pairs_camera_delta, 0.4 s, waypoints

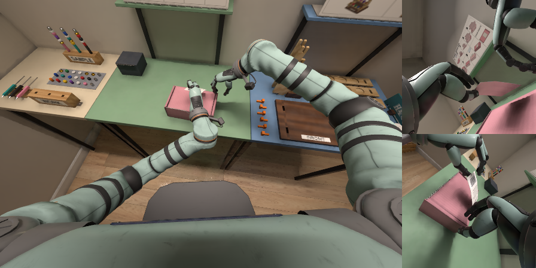R 83 -177 570, 0 44 90, -94 -31 15, 26, tips 12 20 105, 18 59 105, 3 59 105. L -35 -171 519, -27 -53 80, 14 81 58, 13, tips 13 -26 104, 17 -52 105, 4 -52 105. Base. Camera 546, 0 -45 -89

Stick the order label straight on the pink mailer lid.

R: position x=-1 y=-1 z=+1 rotation rx=+0.0 ry=+0.1 rz=-0.1 index index_x=+0 index_y=+0 index_z=+0 middle middle_x=+0 middle_y=+0 middle_z=+0 | L: position x=-1 y=-1 z=+1 rotation rx=+0.0 ry=+0.1 rz=-0.1 grip=+1 thumb thumb_x=+0 thumb_y=+1 thumb_z=+0 | base forward=-5 left=-69 turn_left=+6.8
